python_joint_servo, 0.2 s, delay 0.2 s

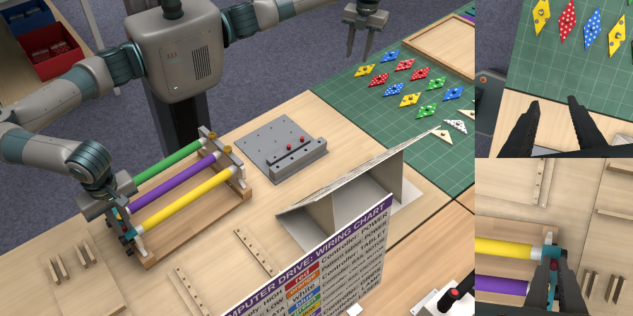R joints 113 58 -98 94 -77 100 28, 596 -411 1023, 0 0 -100, 15 -99 0, 12. L joints 121 83 -89 117 109 -116 -21, 397 498 1060, 0 0 -100, 87 50 0, 45. Torso joints 603. Base. Camera 1224 -379 1902, -58 28 -76, 49 87 -6
right.servo_j([1.971, 1.006, -1.709, 1.645, -1.347, 1.748, 0.492])
right.gripper.move(0.012)
left.servo_j([2.116, 1.448, -1.558, 2.047, 1.908, -2.024, -0.372])
left.gripper.move(0.045)
torso.move(0.603)
base.move(0.000, 0.000, 0.000)

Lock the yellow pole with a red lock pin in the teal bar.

right.servo_j([1.979, 1.004, -1.706, 1.641, -1.341, 1.759, 0.492])
right.gripper.move(0.028)
